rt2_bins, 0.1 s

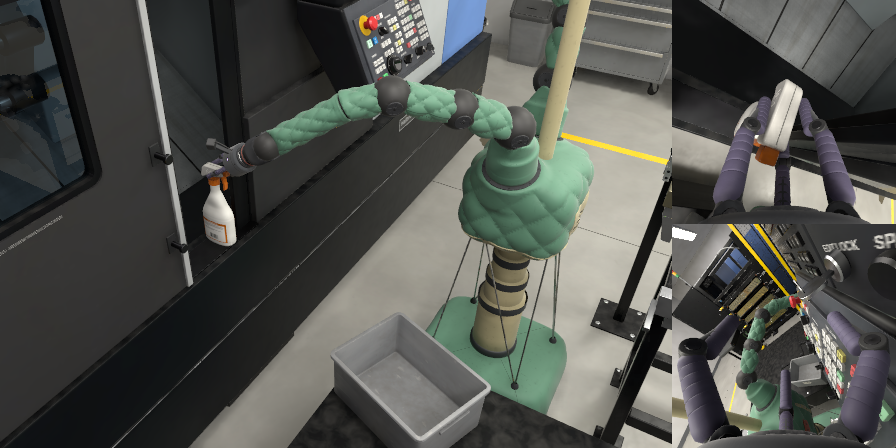R 484 -115 1096, 10 99 -7, 99 -11 -13, 102. L 753 592 673, 81 -1 -59, 51 -49 70, 37. Camera -350 1741 1649, 42 -69 -60, -85 -52 1

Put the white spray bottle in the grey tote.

0 128 128 128 128 128 128 0 127 129 134 128 128 128 254
